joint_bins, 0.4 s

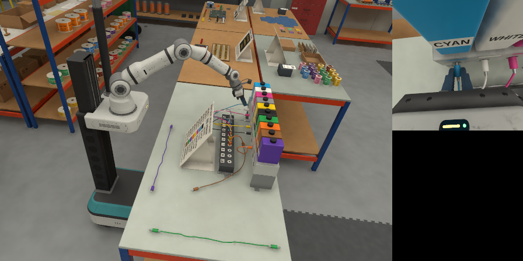R joints -22 56 68 -23 29 39, 804 252 138, 51 0 -86, 0 -100 0, 14. Torso joints 604. Base. Camera 599 -1275 1066, -5 78 -62, 99 12 7

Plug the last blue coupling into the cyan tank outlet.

129 132 121 131 131 124 1 128 128 128 128
